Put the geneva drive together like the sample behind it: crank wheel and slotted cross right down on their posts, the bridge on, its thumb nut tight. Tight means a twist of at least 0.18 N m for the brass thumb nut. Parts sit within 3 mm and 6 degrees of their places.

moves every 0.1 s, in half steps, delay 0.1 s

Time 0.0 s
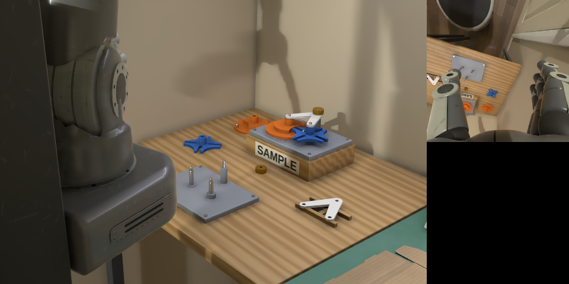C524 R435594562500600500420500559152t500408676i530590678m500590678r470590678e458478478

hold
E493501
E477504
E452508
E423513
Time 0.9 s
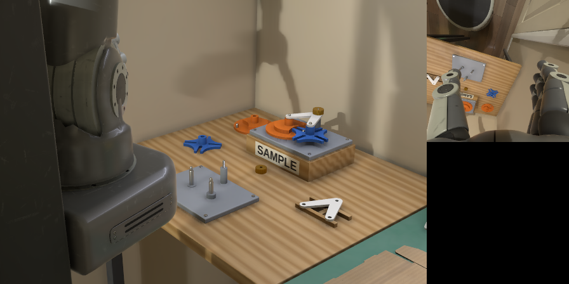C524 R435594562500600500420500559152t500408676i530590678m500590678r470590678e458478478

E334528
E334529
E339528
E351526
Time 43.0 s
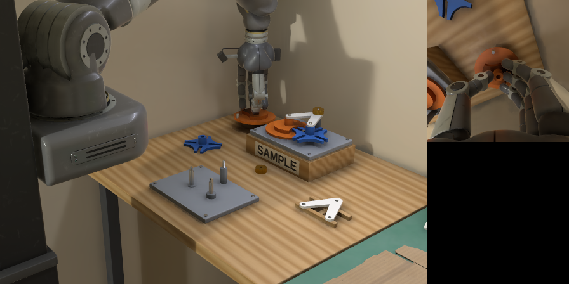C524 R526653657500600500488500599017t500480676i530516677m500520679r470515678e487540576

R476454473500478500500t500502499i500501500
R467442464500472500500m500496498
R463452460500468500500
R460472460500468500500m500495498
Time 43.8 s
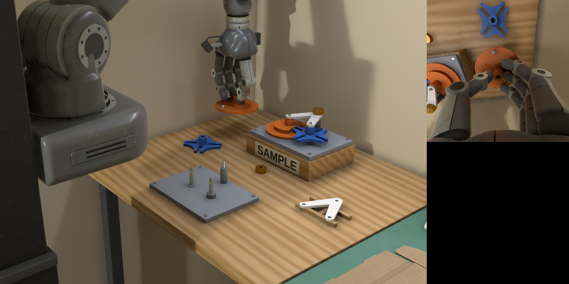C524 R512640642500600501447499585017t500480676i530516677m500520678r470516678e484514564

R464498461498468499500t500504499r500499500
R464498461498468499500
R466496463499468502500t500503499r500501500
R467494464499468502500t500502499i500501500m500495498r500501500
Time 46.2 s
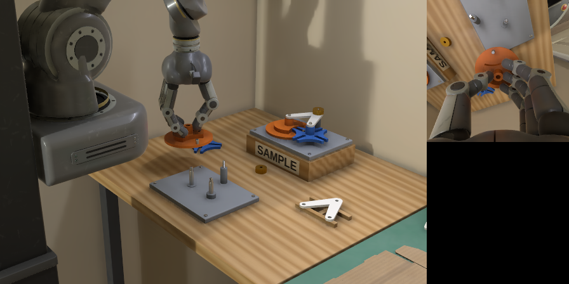C524 R484641593500600500402500480017t500480676i530516677m500520678r470515677e481490539

hold
hold
R495500491502496501500
R488502480502492501500
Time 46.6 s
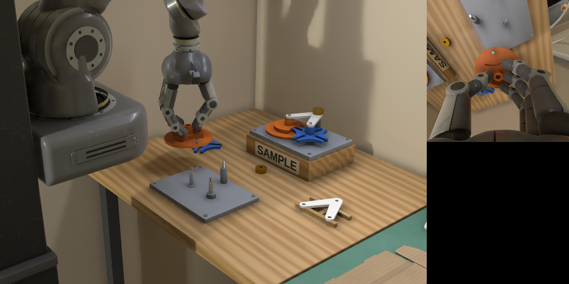C524 R484641593500600500402500479017t500480676i530516677m500520678r470515677e481490538

R482502468502488501500
R478502460503484502500
R480504458503480502500
R481506459503482502500
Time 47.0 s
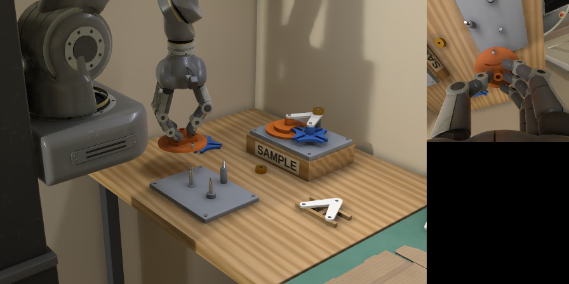C524 R479642586498600502405499469017t500480676i530516677m500520678r470515677e481487535

R483506466502486501500
R489504476502490501500
R496500486
R499500494499498502500
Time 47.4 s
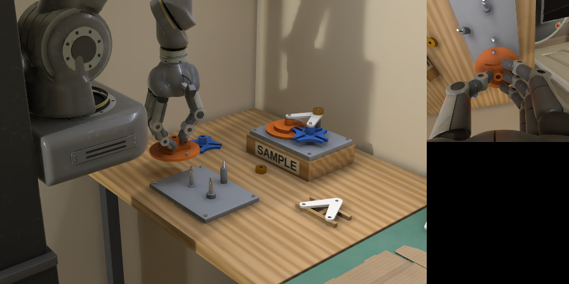C524 R476643579497600503408499460017t500480676i530516677m500520678r470515677e480486532

hold
R502500501500500500500
hold
hold
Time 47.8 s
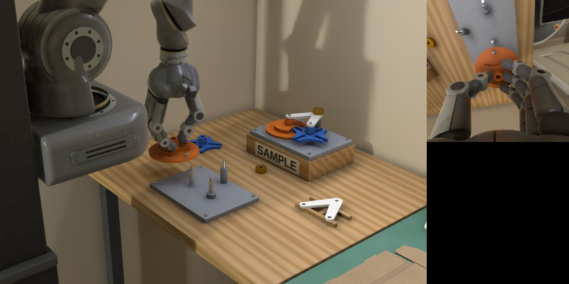C524 R477643579497600503409498459017t500480676i530516677m500520678r470515677e481486532

hold
hold
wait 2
R506500492
R512502484
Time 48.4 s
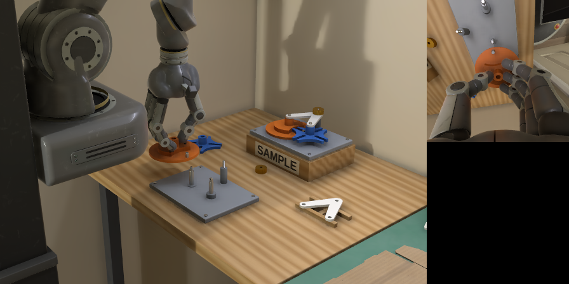C524 R477643579497600503409498459017t500480676i530516677m500520678r470515677e481486532

R520504472
R526504464
R528504461
R527504463
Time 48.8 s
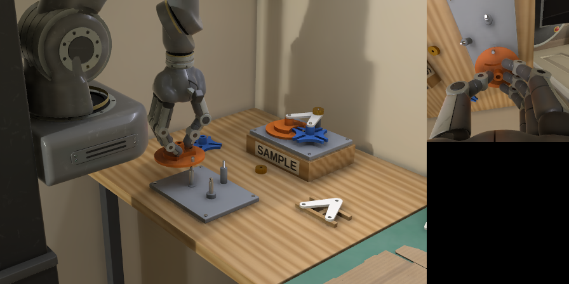C524 R481644572497600503409498459017t500480676i530516677m500520678r470515677e483486528

R522502469
R516500477498500499500
R509500489
hold
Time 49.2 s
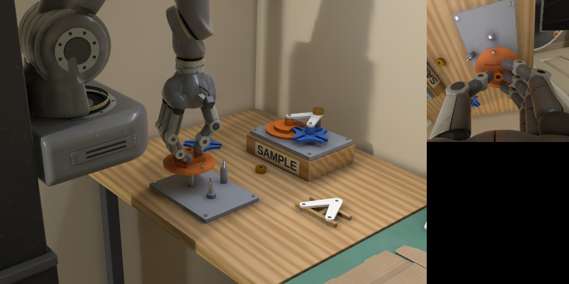C524 R486645567497600503409498459017t500480676i530516677m500520678r470515677e485485525

R500500500
hold
hold
hold
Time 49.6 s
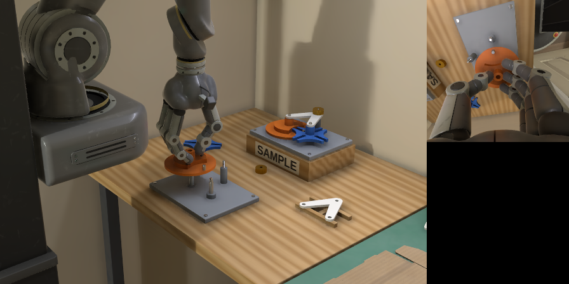C524 R486645566497600502409499459017t500480676i530516677m500520678r470515677e485485525

hold
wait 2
R500502500
R503504500
R503506500500498500500
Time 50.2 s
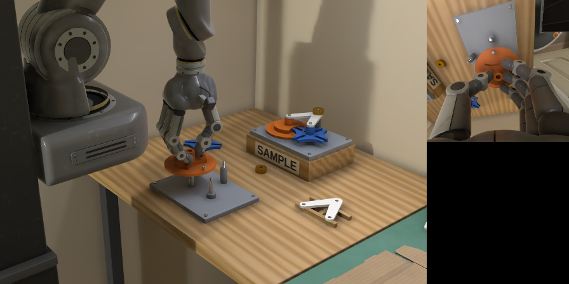C524 R486645566497600502409499459017t500480676i530516677m500520678r470515677e485485526

R502506501
R502506501
R502506501
R500506500
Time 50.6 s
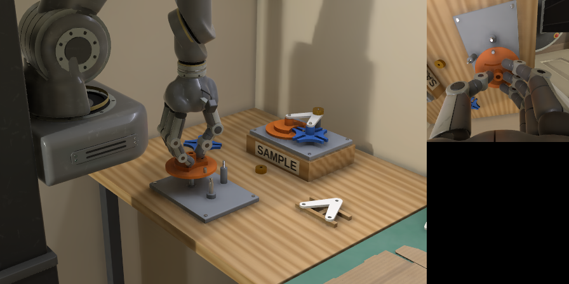C524 R487647566497600502409499458017t500480676i530516677m500520678r470515677e486486527

hold
R501502498
R501500498
hold
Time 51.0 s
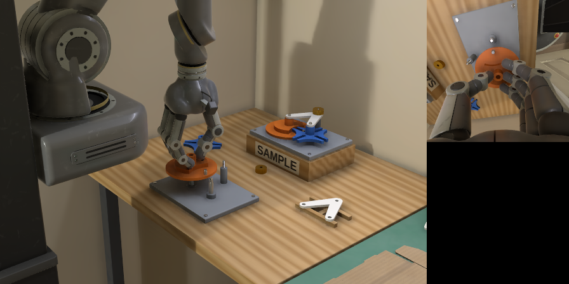C524 R487648566497600502409499458017t500480676i530516677m500520678r470515677e486487528

hold
hold
hold
hold
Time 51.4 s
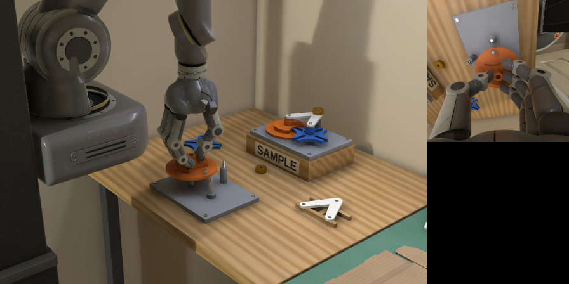C524 R487647566497600502409499458017t500480676i530516677m500520678r470515677e486487528

hold
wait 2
R497500500502500501500
R497504500
R500506500
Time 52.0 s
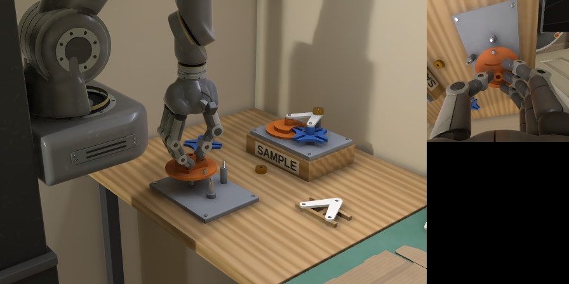C524 R486648566497600503409498459017t500480676i530516677m500520678r470515677e486487527

R500504500
R500504500
R501504498
Rt500504499i500499500
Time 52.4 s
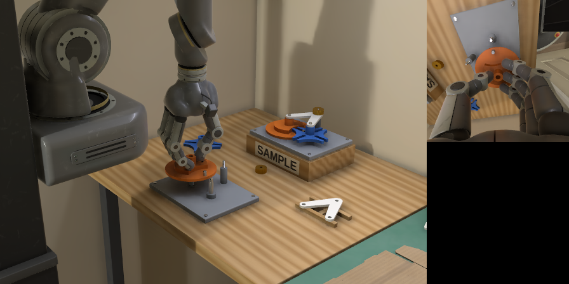C524 R486649566497600503409498459016t500480676i530516677m500520678r470515677e487488528

R498504499
Rm500494499
hold
Rm500495499
hold
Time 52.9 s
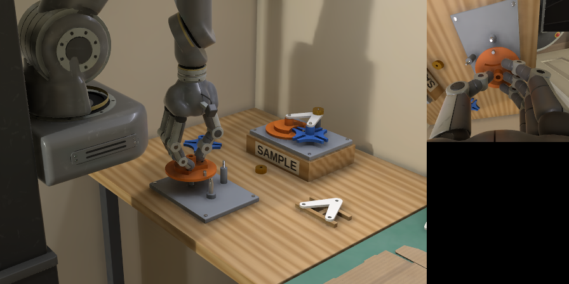C524 R486649566497600503409499459016t500480676i530516677m500520678r470515677e486487528

hold
Rt500503499
Ri500501500
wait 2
R500502500
R501500498t500504499i500499500
Rm500494499
R501500498
Rm500495498
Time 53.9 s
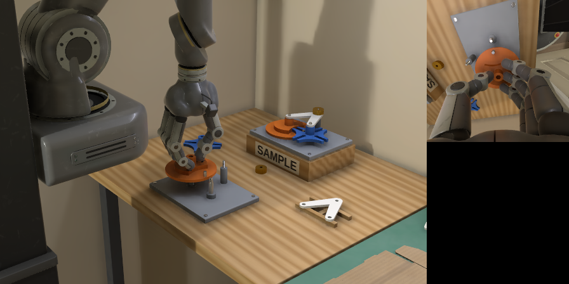C524 R487648566497600503409498458017t500480676i530515677m500520679r470515677e487487528

Rt500503499
R500502500t500502499i500501500m500495498
R500504500
hold
